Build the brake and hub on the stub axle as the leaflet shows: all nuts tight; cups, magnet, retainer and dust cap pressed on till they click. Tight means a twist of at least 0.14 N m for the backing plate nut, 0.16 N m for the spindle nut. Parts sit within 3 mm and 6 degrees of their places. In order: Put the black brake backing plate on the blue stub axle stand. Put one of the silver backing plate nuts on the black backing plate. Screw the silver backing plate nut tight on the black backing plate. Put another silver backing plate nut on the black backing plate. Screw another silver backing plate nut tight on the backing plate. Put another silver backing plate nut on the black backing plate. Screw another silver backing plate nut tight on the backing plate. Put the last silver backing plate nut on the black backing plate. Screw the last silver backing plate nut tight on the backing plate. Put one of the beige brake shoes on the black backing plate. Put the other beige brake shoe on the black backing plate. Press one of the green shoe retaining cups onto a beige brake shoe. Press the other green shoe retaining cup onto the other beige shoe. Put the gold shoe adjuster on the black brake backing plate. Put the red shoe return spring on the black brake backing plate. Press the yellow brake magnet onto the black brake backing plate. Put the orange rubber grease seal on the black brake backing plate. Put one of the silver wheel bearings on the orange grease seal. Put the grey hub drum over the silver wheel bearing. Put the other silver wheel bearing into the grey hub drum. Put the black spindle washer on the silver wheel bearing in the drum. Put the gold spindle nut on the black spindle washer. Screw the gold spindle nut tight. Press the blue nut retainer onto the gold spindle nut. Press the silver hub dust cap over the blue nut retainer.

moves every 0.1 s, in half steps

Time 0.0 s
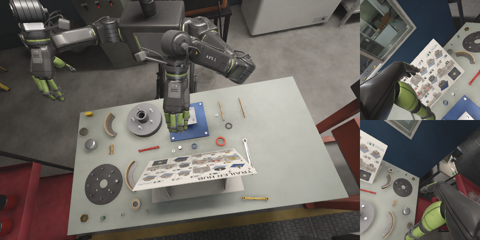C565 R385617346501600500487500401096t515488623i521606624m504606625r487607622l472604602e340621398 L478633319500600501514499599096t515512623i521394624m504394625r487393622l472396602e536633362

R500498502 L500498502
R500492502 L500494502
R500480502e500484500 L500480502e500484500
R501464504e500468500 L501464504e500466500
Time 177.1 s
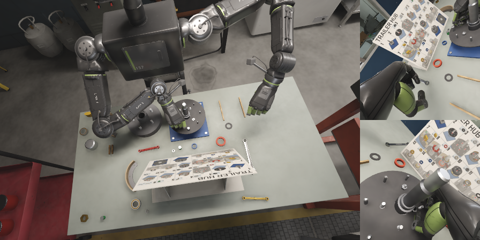C565 R474705342502600502554500416012t518528607i517566608m506543573r490540566l479539559e392673327 L555681344500600500554500584008t518470606i518437608m507457574r490460566l478461560e574611434

R498498500498402500500i500497499
R498498500498398498500t500501499
R497498496498398500500t497501500i500499500
R493500489498408500500t493504500i500495500
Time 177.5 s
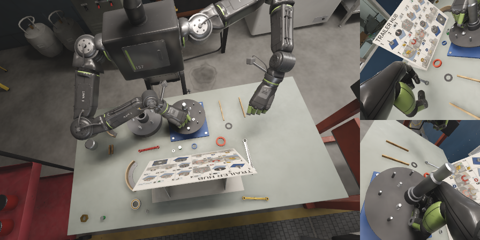C565 R475704344500600503597501474006t526533605i518564608m506543574r490540566l478539559e379659320 L556681345500600500554500584008t518470606i518437608m507457574r490460566l478461560e574611434

R492502485499442496500i501495500
R493500495503486494500t497501501
R496498501502540498500t500504497i501495497m500501499r500500499l501500499
R499496504502580500500t500501500i500499500m500501500r499500500l501500500
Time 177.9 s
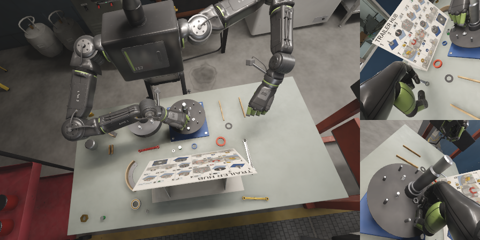C565 R474705341500600503599501486001t517535606i519559607m506543574r490540566l479539559e377656320 L555681343500600500554500584008t518470606i518437608m507457574r490460566l478461560e574611434

R501496506500600500500t501503498i501495498m500500499r500500499l500500499
R500496502500606498500t501507496i502491495m500500497r500500497l500500498
R498498504502604498500t501497502i499502501m500500501r500500501l500500501
R498498504500594500500t501492502i498508502
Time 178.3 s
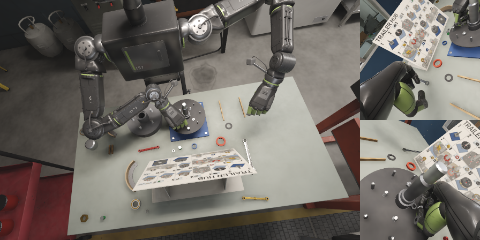C565 R474705341503600503563500422000t517537605i519556606m506543572r490540564l479539558e388672327 L555681344500600500554500584008t518470606i518437608m507457574r490460566l478461560e574611434

R498498504500556500500t501491502i498510502r500500502
R498498502498510500500t500495501i499506501e514500500
R498498500498458502500t500498500i500501499
R498498500498418502500i500499499
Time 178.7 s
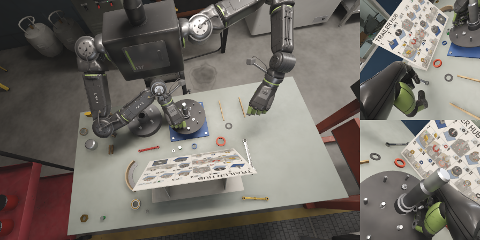C565 R474705342502600501554500416010t517529607i518565608m506544574r490540566l479539560e392674328 L555681344500600500554500584008t518470606i518437608m507457574r490460566l478461560e574611434

R498498500498402500500t500501500
R498498502498398498500t500501500i500499500e429428469
R496500498498398500500
R493500489498408498500t493499500
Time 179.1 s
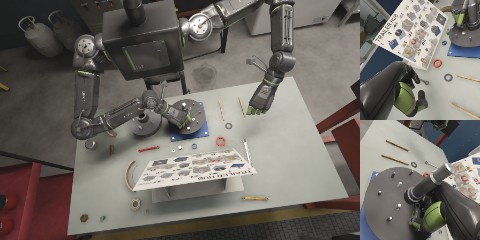C565 R475704343499600502597501474004t524535605i518564608m506544574r490540566l479539560e379659320 L556681344500600500554500584008t518470606i518437608m507457574r490460566l478461560e574611434

R490502487501446496500t492495501
R494498497502480496500
Rt500499500
hold
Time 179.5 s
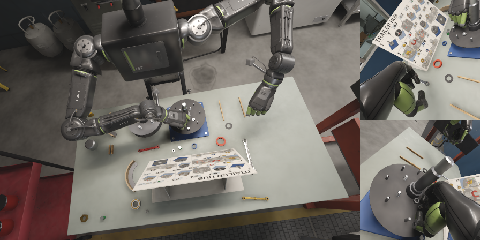C565 R474705341500600503600500498008t517530606i518564608m506544574r490540566l479539560e377654319 L555681343500600500554500584008t518470606i518437608m507457574r490460566l478461560e574611434

hold
hold
R500498500
hold
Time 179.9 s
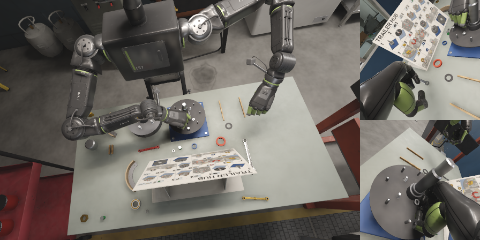C565 R474705342500600503600500498009t517530606i518564608m506544574r490540566l479539560e377654318 L555681344500600500554500584008t518470606i518437608m507457574r490460566l478461560e574611434

hold
R498496502
hold
Rt500501500i500499500
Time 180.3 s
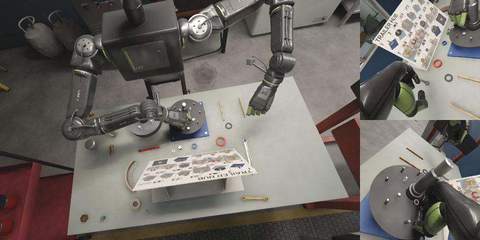C565 R475705342500600503600500498009t517530606i518564608m506544574r490540566l479539560e377654318 L555681344500600500554500584008t518470606i518437608m507457574r490460566l478461560e574611434

Rt501503499i501497499l500500499
R498498502498498498500t501513495i502488494m500500498r500500498l500500498
R498500502500522500500t501504499i501496499m500500499r500500499l500500499
R498500502502562500500t501511495i502490495m500500498r500500498l501500499
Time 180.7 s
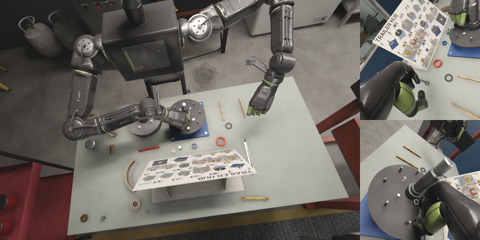C565 R474705341500600503599501486000t518536604i519557605m506543573r490540565l478539558e377655319 L555681344500600500554500584008t518470606i518437608m507457574r490460566l478461560e574611434

R500498502502590500500t502513494i502490495m500500497r500500497l501501497
R500496502500600500500t501511494i501491495
R500498502500604500500t502511495i501490496m500500497r500500497e577566528
R500498502502606498500t502508496i501493497m500500497r500500497l500500498
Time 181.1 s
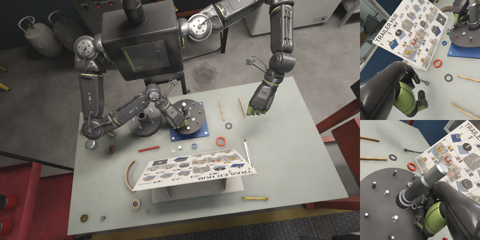C565 R474705341502600502564500424000t516537605i519556606m506544569r490540561l479540555e387669325 L555681344500600500554500584008t518470606i518437608m507457574r490460566l478461560e574611434

R499498504500582498500t502504498i501496498m500500499r500500499l500500499
R499500504500538500500t501500500i500500499m500500502r500500501l500500501
R500500502500486502500t501498500i500503499m500500502
R500498502498440502500t500496501i499504500e451460472
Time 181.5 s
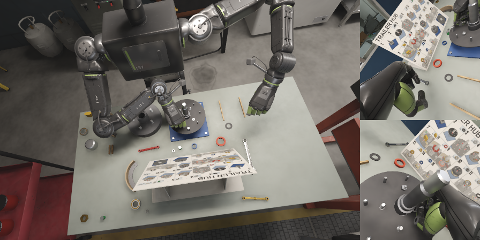C565 R475705342503600502553500415000t517536605i519558605m506544570r490540562l479540556e394675329 L555681344500600500554500584008t518470606i518437608m507457574r490460566l478461560e574611434

R498498500498410500500r500500501
R498498500498400500500t500498500
R498498500498398500500t500498500i499502501m500500502r500500502l500500501
R496500501498400500500t499497501
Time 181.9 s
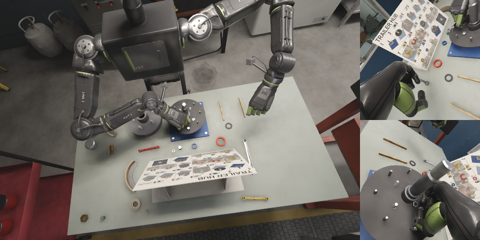C565 R475705341499600502596501473004t517533605i518561606m506543571r490540563l478540557e380662321 L555681344500600500554500584008t518470606i518437608m507457574r490460566l478461560e574611434

R498498502501422496500t500500501i500500501m500500504r500500503l500499503
R500496500501460496500t501508498i501494498m500500501r500500501l501499501
R498498502502508498500t500502500i500498501m500500502r500500502l500499502e500502500
R496498503502558500500t501506497i501495498m500500499r499500500l501500500
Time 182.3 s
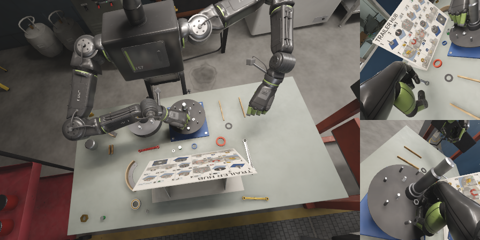C565 R474705341500600503599500488000t518536605i518558607m506543573r490540565l479539559e377655319 L555681344500600500554500584008t518470606i518437608m507457574r490460566l478461560e574611434

R498496504502588500500t501511494i501492495m500500497r500500497l500501498
R500496502502602498500i502491494r500500497l501500497
R500496500500606498500t500496502i500503502m500500502r500500502l500500502e575566528
R500498500500606500500i499503503m500500502r500500502l500500502
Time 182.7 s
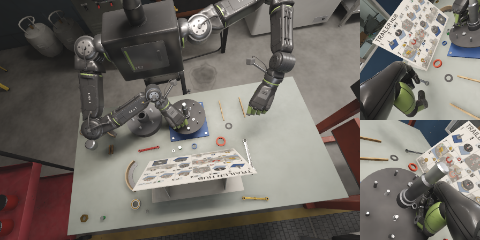C565 R474705342502600502566500425000t517537605i519557606m507543572r490540565l479539558e386669324 L555681344500600500554500584008t518470606i518437608m507457574r490460566l478461560e574611434

R498498502500586500500t500490504i498509503m500500502r500500502l500500502
R498498502500544500500t500493501i499506501m500500502r500500501l500500501
R498498502498492500500t501494501i500503500
R500500502498444500500i500500499e453464474
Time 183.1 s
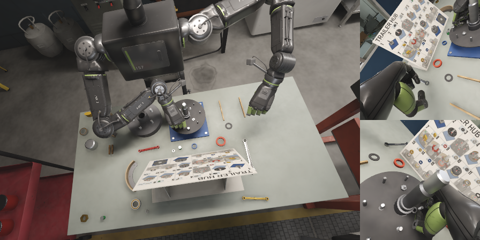C565 R475705342503600501552500415010t517529607i518564608m507543574r490540566l479539560e394674328 L555681344500600500554500584008t518470606i518437608m507457574r490460566l478461560e574611434

R498498502498414500500t502498500
R498496500498400500500t501501500
R498496500498398500500
R497498496498400500500t496502500
